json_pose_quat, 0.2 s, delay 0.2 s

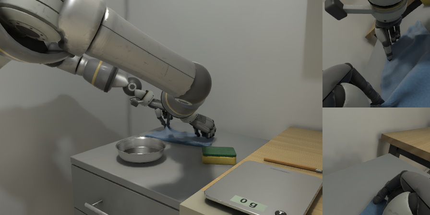R 820 -135 732, 48 24 -85, 46 -89 0, 20, tips 13 16 104, 13 62 105, 5 36 62, -8 33 55, -18 33 50. L 784 12 751, 20 -13 -97, -56 79 -23, 0, tips 10 -32 105, 14 -42 105, 5 -38 53, -8 -36 47, -18 -35 43. Camera -64 -654 1046, 76 62 -20, 63 -77 0
{"right": {"position": [0.820, -0.135, 0.732], "rotation": [0.064, -0.933, -0.229, -0.271], "gripper": 0.020, "thumb": [0.013, 0.016, 0.104], "index": [0.013, 0.062, 0.105], "middle": [0.005, 0.036, 0.062], "ring": [-0.008, 0.033, 0.055], "little": [-0.018, 0.033, 0.050]}, "left": {"position": [0.784, 0.012, 0.751], "rotation": [0.076, -0.306, 0.944, -0.095], "gripper": 0.000, "thumb": [0.010, -0.032, 0.105], "index": [0.014, -0.042, 0.105], "middle": [0.005, -0.038, 0.053], "ring": [-0.008, -0.036, 0.047], "little": [-0.018, -0.035, 0.043]}}

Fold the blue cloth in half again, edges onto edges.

{"right": {"position": [0.819, -0.131, 0.729], "rotation": [0.062, -0.933, -0.229, -0.269], "gripper": 0.011, "thumb": [0.013, 0.023, 0.105], "index": [0.013, 0.054, 0.105], "little": [-0.018, 0.033, 0.049]}, "left": {"position": [0.785, 0.012, 0.751], "thumb": [0.013, -0.048, 0.100], "index": [0.016, -0.029, 0.099], "middle": [0.006, -0.037, 0.053], "ring": [-0.009, -0.035, 0.047]}}
